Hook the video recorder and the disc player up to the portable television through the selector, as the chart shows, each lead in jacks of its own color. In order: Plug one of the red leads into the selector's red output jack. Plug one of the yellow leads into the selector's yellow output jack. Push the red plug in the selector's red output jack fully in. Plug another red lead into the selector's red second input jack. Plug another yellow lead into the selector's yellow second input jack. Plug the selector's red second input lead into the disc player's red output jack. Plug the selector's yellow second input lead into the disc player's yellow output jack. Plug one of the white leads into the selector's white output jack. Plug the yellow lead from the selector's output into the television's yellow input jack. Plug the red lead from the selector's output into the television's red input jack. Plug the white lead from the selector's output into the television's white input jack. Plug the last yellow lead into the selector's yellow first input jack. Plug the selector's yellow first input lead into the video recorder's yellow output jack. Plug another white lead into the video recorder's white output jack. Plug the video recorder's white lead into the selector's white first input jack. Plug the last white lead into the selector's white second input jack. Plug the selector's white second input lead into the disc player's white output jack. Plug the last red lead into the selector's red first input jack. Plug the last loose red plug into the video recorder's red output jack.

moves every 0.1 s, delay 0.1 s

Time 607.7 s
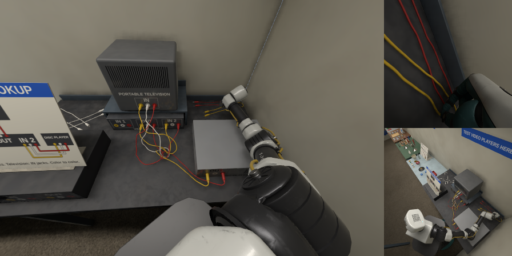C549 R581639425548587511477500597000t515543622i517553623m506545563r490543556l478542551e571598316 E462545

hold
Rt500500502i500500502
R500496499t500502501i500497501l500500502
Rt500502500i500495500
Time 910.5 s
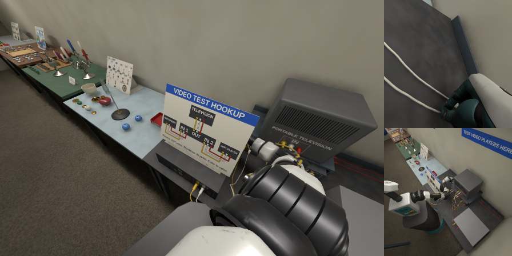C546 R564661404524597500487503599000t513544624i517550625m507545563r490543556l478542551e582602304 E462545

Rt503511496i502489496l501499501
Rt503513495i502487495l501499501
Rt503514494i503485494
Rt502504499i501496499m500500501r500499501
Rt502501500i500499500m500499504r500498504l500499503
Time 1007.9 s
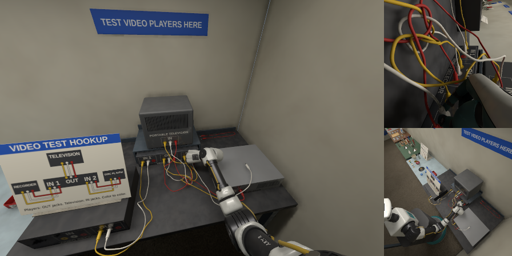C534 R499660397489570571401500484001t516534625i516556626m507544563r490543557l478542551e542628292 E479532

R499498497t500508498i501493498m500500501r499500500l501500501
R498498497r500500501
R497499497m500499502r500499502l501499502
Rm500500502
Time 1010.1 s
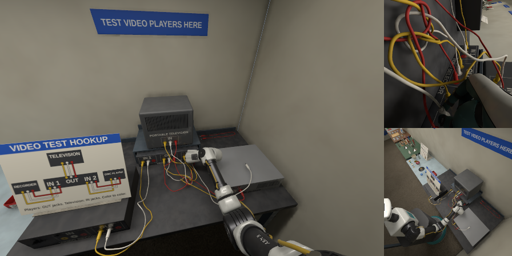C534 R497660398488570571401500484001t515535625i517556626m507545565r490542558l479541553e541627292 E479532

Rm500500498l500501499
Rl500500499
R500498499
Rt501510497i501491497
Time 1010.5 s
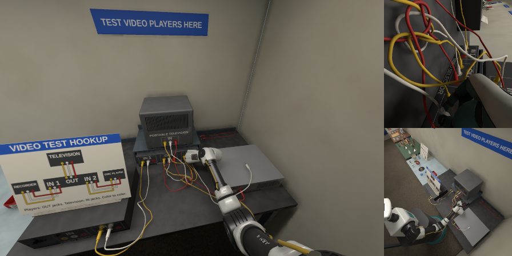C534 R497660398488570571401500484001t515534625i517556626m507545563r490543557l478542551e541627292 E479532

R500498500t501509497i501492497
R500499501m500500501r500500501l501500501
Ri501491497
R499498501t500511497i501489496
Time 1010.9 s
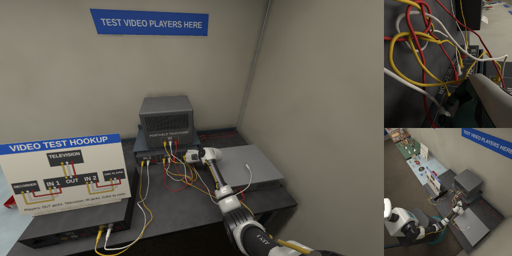C533 R498660398488570571401500484001t515534625i516556626m507545564r490543557l479541552e541627293 E479532

R499498502t501512497i502488496m500500499r500500499
Rt501514496i502486495l500500499
Rt501515495i502485495
R500498501t501517495i503484494
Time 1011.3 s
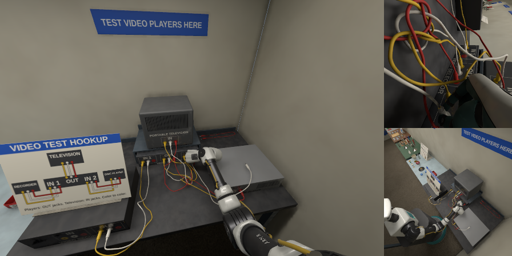C533 R497660399488570571401500484001t515535625i516556626m507545563r490543557l479541551e540627293 E479532

hold
hold
Ri502483493
Rt501517494r499501499
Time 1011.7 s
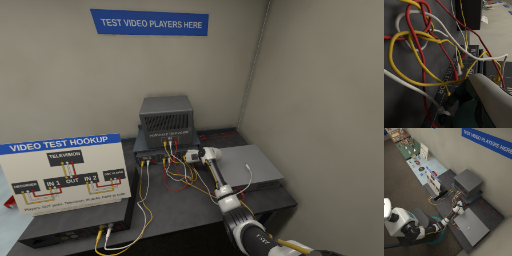C533 R498660399488570571401500484000t515535625i517556626m507545563r490543556l478541551e541627293 E479532

hold
hold
R499499502
R498499503t501519493i503481493
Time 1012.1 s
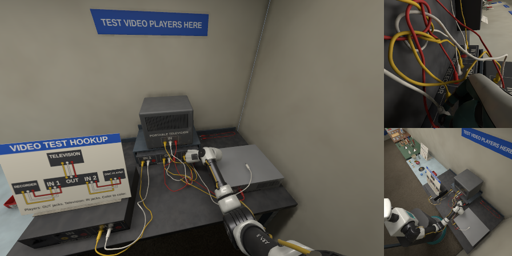C533 R498660399488570571401500484000t515535625i516556626m507545563r490543556l478542551e541627293 E479532

R498498504
R498498505i504480492
hold
hold
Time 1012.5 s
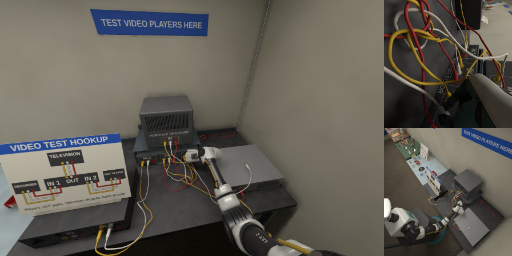C533 R497660400488570571401500483000t515536625i516556626m507545563r490543556l478542551e540627294 E479532

hold
hold
hold
hold
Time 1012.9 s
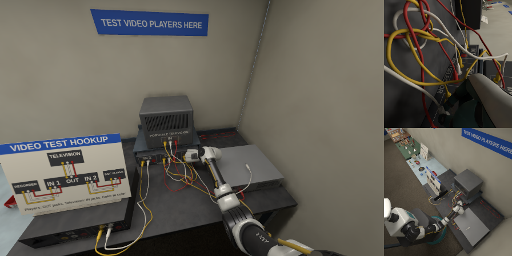C533 R497660400488570571401500484000t515536625i516556626m507545563r490543556l478542551e540627294 E479532

R499499504
R499499505
R498499506
R498500507
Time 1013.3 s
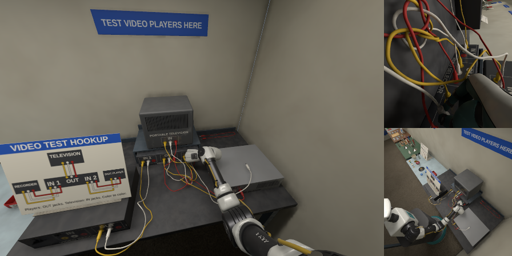C533 R497660400488570571401500484000t516536625i516556626m507545563r490543556l478542551e540626295 E479532

hold
hold
hold
hold
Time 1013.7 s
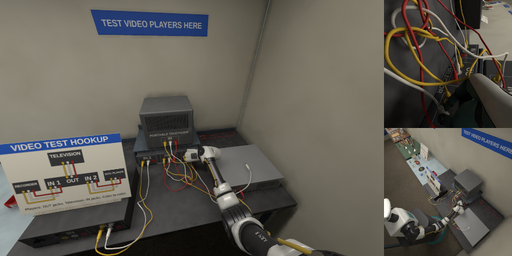C533 R497660401488570571401500483000t516536625i516555626m507545563r490543556l478542551e539626296 E479532

hold
hold
hold
hold
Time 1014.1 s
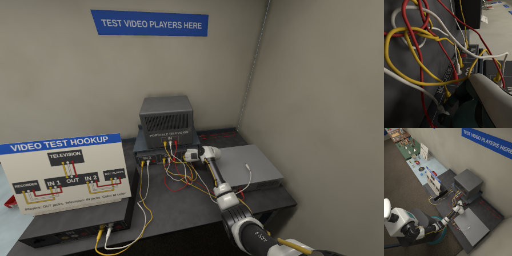C533 R497660401488570571401500483000t516536625i516555626m507545563r490543556l478542551e539626295 E479532

hold
R499499505
hold
R499498505
hold
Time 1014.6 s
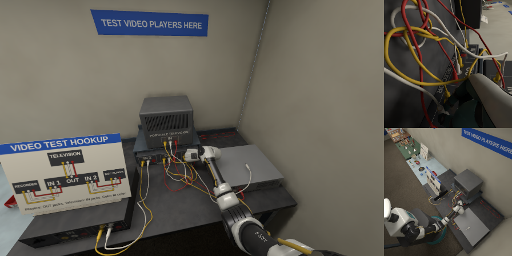C533 R497660401488570571401500484000t516536625i516555626m507545563r490543556l478542551e539626295 E479532

R499498504
R499498504
hold
hold
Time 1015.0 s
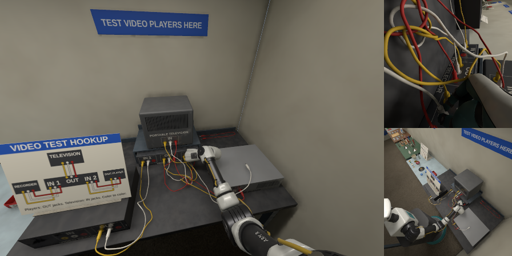C533 R497660401488570570401500484000t517536625i516555626m507545563r490543556l478542551e539626295 E479532

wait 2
R498499505
R498499506
hold
R499498504
hold
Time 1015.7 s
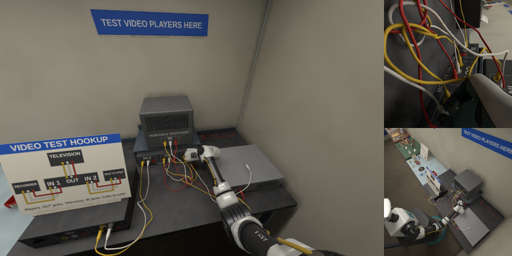C533 R496660401488570571401500484000t516536625i516555626m507545563r490543556l478542551e539626296 E479532

hold
hold
hold
hold
R500498502
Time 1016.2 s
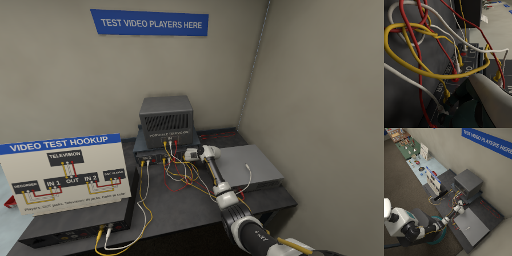C533 R496660401488570571401500484000t516536625i516555626m507545563r490543556l478542551e539625296 E479532

R500498500
R500498499
R500498498
R500498497
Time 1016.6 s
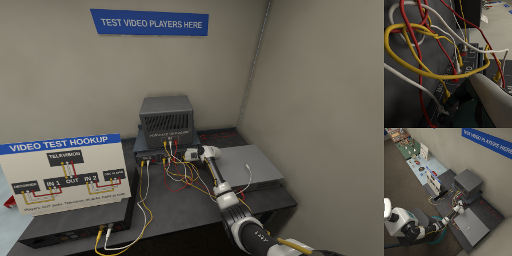C534 R497660401488570571401500484000t516536625i516555626m507545563r490543556l478542551e539626295 E479532

R500498496
Rt501514496i502485495m500501499
Rt501512496i502487495
Rt502514495i503485494
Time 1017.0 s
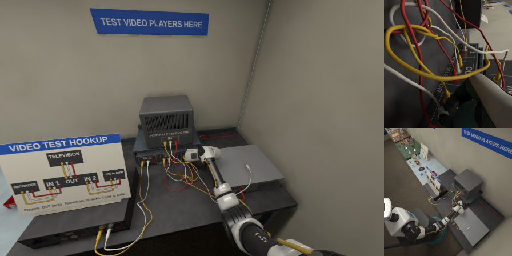C534 R497660400488570571401500484000t515536625i516556626m507545562r490543556l478542551e540626294 E479532

Rt503516495i503483494
Rt503517494i503481493
R500498498t503518494i503480492
hold
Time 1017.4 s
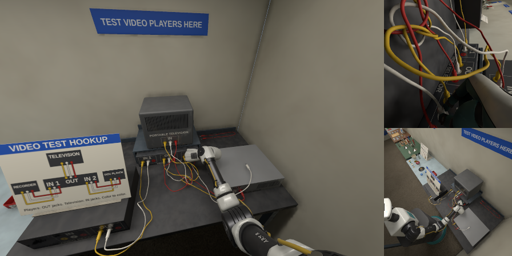C534 R497660400488569571401500484000t515537625i516556626m507546562r490543556l478542551e540626294 E479532

hold
hold
hold
Rt502512496i499484494
